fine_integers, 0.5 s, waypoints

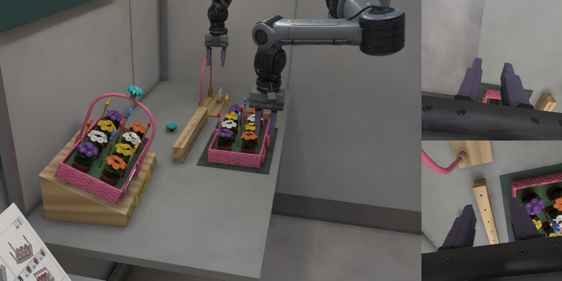R 523 -242 259, -1 11 -99, -100 0 1, 50. L 239 459 282, 0 0 -100, 100 0 0, 30. Base. Camera 155 1691 834, 17 -88 -43, -98 -21 3
52314,-24244,25917,-21655,21723,1378,5039,23861,45896,28158,22208,22219,-29,3040,0,0,0

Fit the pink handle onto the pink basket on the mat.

59411,-38566,28593,-21295,21281,1865,5040,23880,45901,28174,22212,22220,-21,3040,5,2,0
